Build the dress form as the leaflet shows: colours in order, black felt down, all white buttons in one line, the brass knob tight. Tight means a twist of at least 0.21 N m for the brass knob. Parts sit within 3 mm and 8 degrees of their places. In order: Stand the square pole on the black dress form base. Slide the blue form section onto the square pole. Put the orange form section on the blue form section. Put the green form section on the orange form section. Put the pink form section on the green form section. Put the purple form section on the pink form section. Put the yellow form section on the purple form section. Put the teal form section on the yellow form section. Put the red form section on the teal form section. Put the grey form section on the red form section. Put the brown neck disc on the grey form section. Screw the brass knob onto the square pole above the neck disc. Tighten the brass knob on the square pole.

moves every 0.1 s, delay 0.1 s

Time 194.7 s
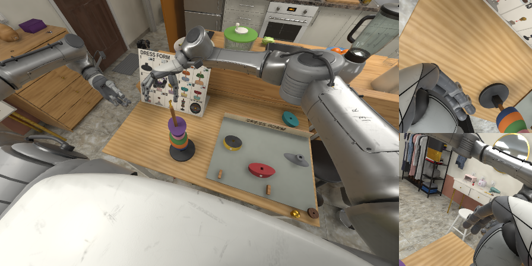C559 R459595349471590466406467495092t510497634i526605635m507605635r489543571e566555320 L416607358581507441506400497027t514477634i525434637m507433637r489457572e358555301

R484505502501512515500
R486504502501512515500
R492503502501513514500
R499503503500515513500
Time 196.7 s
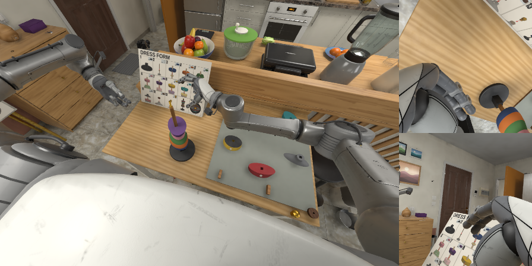C559 R485605365429563531483442580092t510497634i526605635m507605635r489543571e606587296 L416608359581507441506400497027t514477634i525434637m507433637r489457572e358555302

R529513501492516498500e511490498
R529513499491516498500e510489499
R531513496490516498500e510490498
R532515491490515497500e511493495
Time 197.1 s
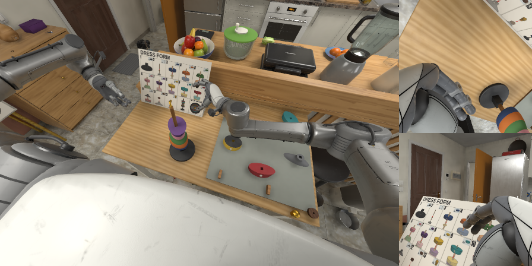C559 R498612366438569538503454589092t510497634i526605635m507605635r489543571e611584294 L416608359581507441506400497027t514477634i525434637m507433637r489457572e358555302

R534517482489514495500e514493493
R535519473487512495500e517492490
R535520468487511494500e518493488
R536519467487510494500e517491488
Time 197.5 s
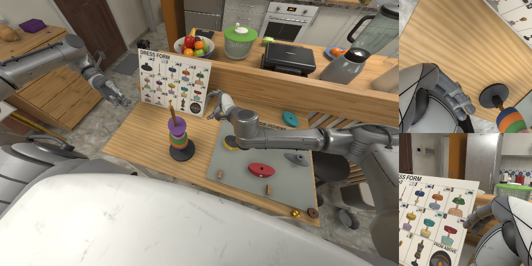C559 R514620356450579536518469593092t510497634i526605635m507605635r489543571e619582288 L416607359581507441506400497027t514477634i525434637m507433637r489457572e358555302

R536520468486510494500e517493487
R536519470486510494500e516493487
R536520469486510494500e515493487
R535520469487510494500e514494487
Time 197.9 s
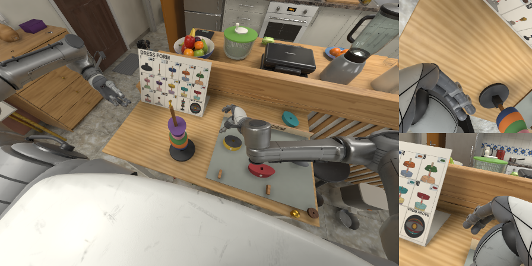C559 R530629342461588526532486594092t510497634i526605635m507605635r489543571e627579281 L416608359581507441506400497027t514477634i525434637m507433637r489457572e358555302

R530517473489508495500e511496488
R524513478491507496500e509496491
R518509484493505497500
R512507489495503498500
